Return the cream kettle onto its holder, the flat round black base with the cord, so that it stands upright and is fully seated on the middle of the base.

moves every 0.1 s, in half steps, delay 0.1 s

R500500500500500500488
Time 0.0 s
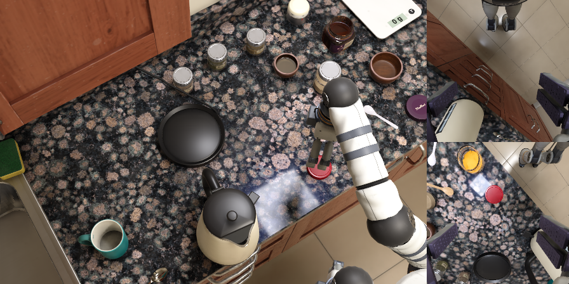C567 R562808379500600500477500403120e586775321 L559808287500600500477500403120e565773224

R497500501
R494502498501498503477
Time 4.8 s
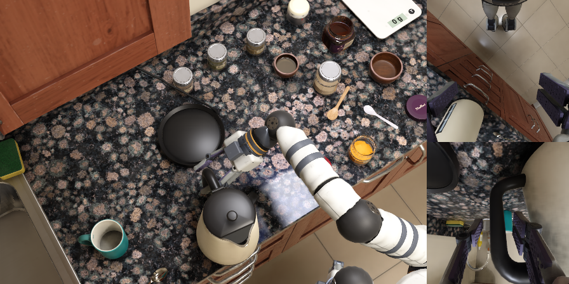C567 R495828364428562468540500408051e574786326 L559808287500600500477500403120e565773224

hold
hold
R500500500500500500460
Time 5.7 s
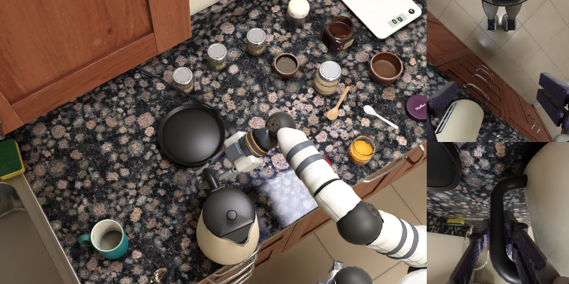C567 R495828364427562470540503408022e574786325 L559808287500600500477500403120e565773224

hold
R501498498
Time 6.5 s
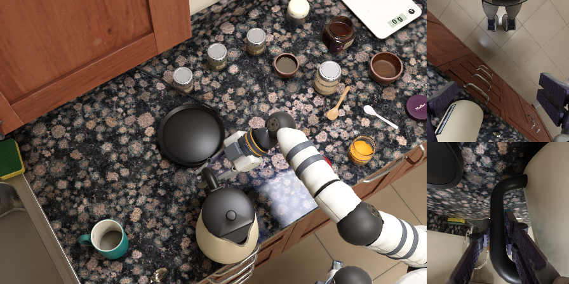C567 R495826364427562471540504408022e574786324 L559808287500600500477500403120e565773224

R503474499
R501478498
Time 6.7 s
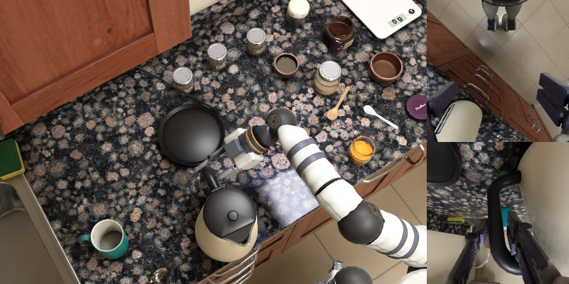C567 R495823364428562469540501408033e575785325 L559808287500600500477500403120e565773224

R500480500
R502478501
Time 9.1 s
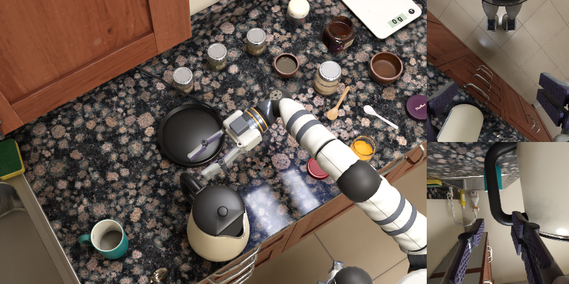C567 R493814368421514440560492420046e577791350 L559808287500600500477500403120e565773224

R493498500489494512500
R496500499493496507500
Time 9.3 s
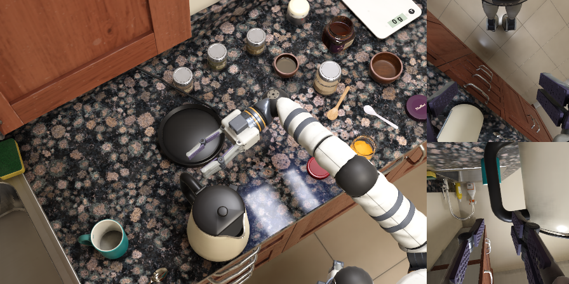C567 R492814369423505437563492423046e577794353 L559808287500600500477500403120e565773224

R498500499497498505500
hold
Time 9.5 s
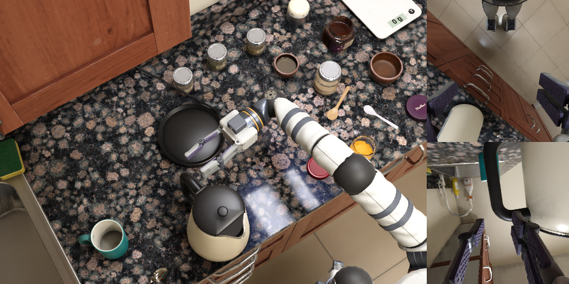C567 R492814368424501435564491424046e576796355 L559808287500600500477500403120e565773224

hold
R499502502 L500502500
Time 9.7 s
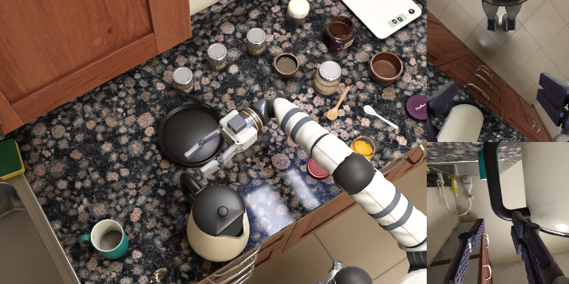C567 R492814368424500435565492424046e576796355 L559808287500600500477500403120e565773224

R496520502499500497500e514506519 L497514501e489516502
R494542501e532518544 L494532501499500497500e475542505
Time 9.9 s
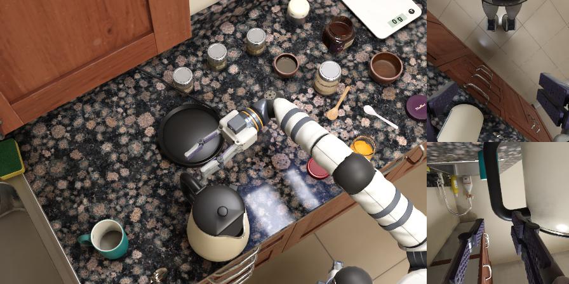C567 R492814369424500435565492424046e576797355 L559808287500600500477500403120e565773224

R496552502499500497500e546530556 L489554502499500494500e465562508
R502546501e553538561 L485566504498500492500e465568508
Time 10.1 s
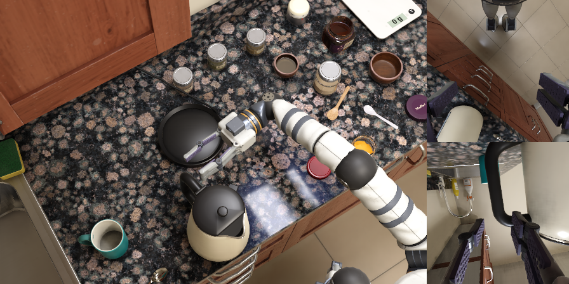C567 R491819369424500435565490424046e579798359 L559812287501600500477500403120e562777224

R506532499502500501500e555542558 L485564504497500491500e470564508
R507520497e553546554 L486552503497500493500e477554508
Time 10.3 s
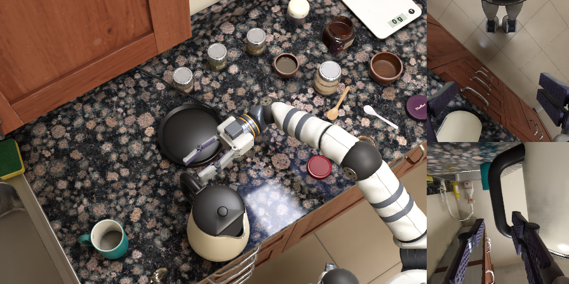C567 R490824369424501435564490424046e584803365 L557819288504600499477500403120e558784225

R506500499501498503500e546538549 L493526503499500497500
R506490502
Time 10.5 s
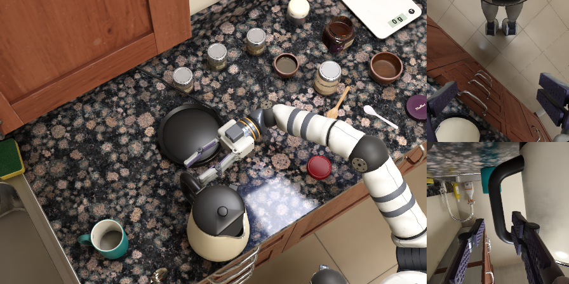C567 R491827369424500435564490424046e589808371 L556824288507600498477500403120e556790226

R503490502502500501500e513506514
hold
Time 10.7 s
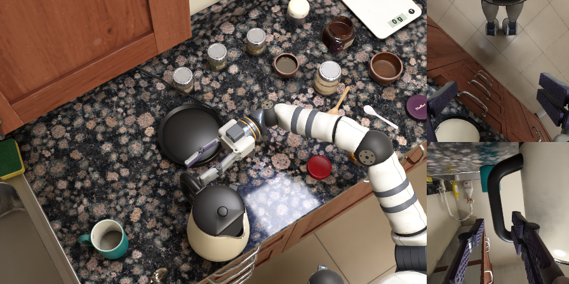C567 R491826369424499435565491424046e593810375 L556825288507600499477500403120e555791226

R500502500
hold
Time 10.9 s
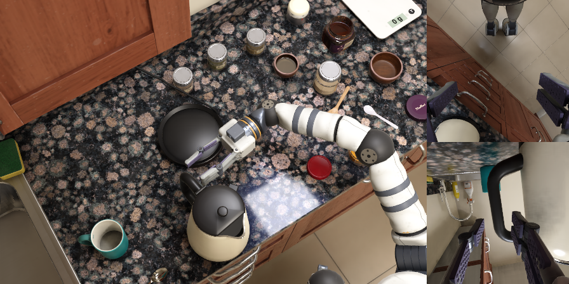C567 R491826369424500435565491424046e593810375 L555826288507600499477500403120e555791226

hold
R497500498
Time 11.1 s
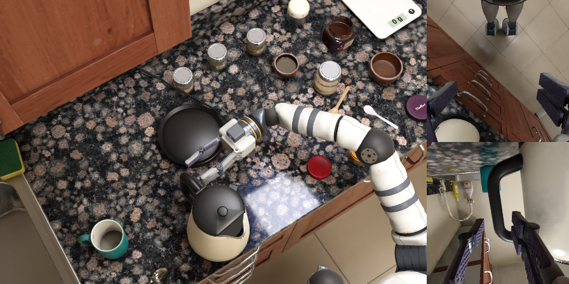C567 R491826369424500435565492424046e593810375 L555826288507600499477500403120e555791226

R493498495
R490498490
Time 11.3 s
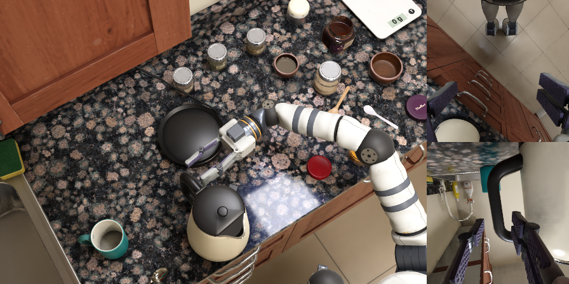C567 R491826369424500435565492424046e593810375 L555826288507600499477500403120e555791226

R485500487
R478502482
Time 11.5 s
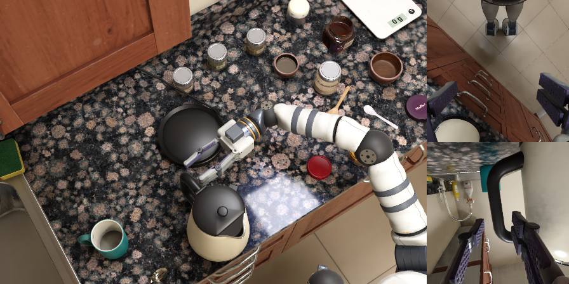C567 R490826367424500435565492424046e592810375 L555826288507600498477500403120e555791226

R473500479
R470498477
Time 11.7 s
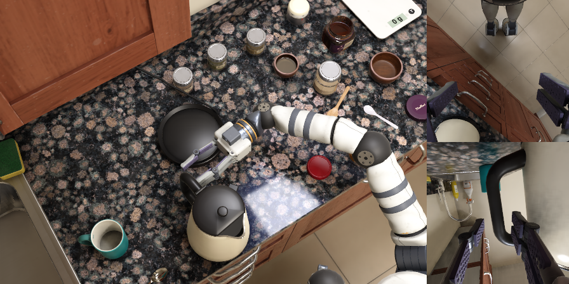C567 R488826366424500435565492424046e591811374 L555826288507600498477500403120e555791226

R469498474
R471500472
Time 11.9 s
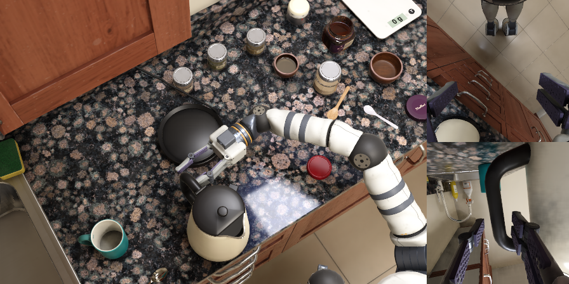C567 R485826363424500435565491424046e588811373 L555826288507600498477500403120e555791226

R471502475
R469502474
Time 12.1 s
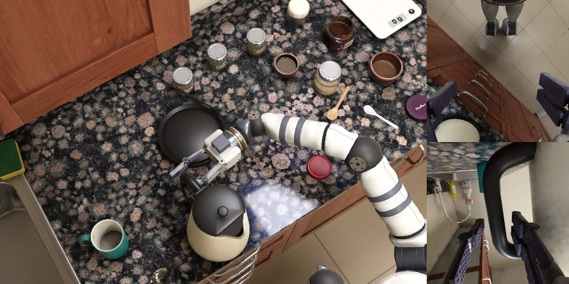C567 R482825360424500435565491424046e586811371 L555826288507600498477500403120e555791226

R469500474498500499500
R471500472495500497500
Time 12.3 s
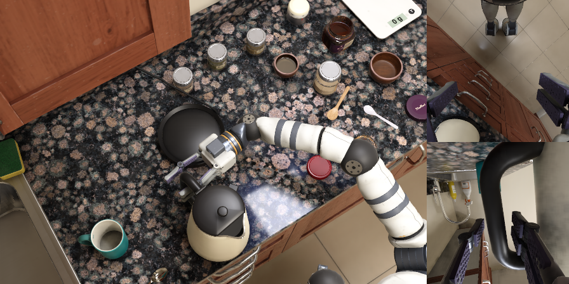C567 R478826358424500435565491424046e583812369 L555826288507600498477500403120e555791226

R471500472489502492500
R472502473480502484500
